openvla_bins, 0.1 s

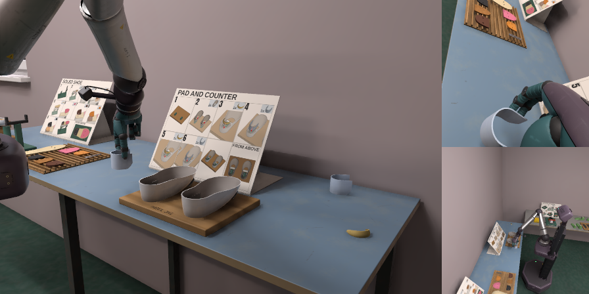R -270 12 1009, 0 97 23, -36 -22 91, 50, tips 15 14 124, 24 78 125, 7 78 125, -10 42 58, -22 41 53. Base. Camera 1160, 0 -97 -24

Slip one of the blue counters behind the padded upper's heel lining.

144 129 116 128 108 125 94 128 128 128 128 128 128 128 128 128 128 128 128 128 128 128 128 128 128
